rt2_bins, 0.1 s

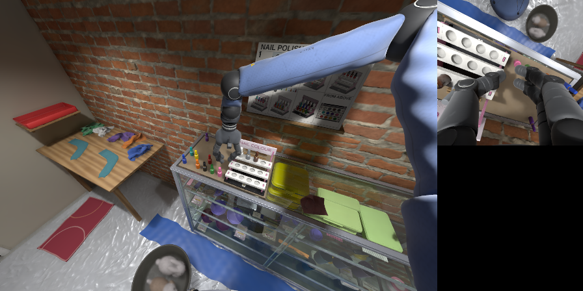R 652 -41 1254, 0 4 -100, 6 100 4, 16, tips 0 -20 177, 15 18 178, -15 18 178. Base. Head 0 40. Camera 143 -6 1769, 76 0 -65, 0 -100 0

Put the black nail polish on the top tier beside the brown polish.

0 134 147 121 128 128 141 229 128 128 128 128 128 128 128 128 128 128 128 128 128 128
